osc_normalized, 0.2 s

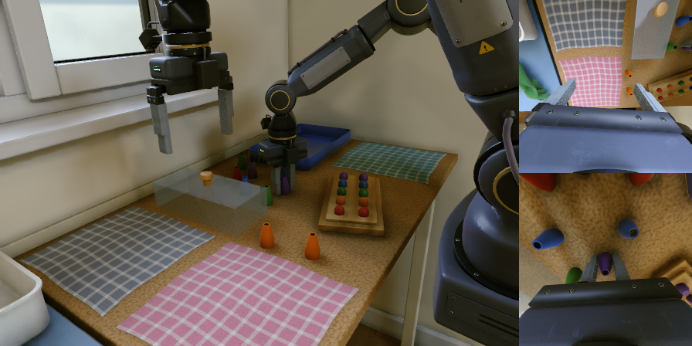R 568 19 15, 0 0 -100, -30 -95 0, 28. L 486 323 235, 0 0 -100, 0 -100 0, 110. Base. Camera 24 669 397, 64 -67 -37, -73 -68 -4

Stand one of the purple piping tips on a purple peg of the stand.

[0.003, -0.001, 0.001, 0.000, 0.000, 0.000, 0.57, 0.000, 0.000, 0.000, 0.000, 0.000, 0.000, -1.00, 0.000, 0.000, 0.000]
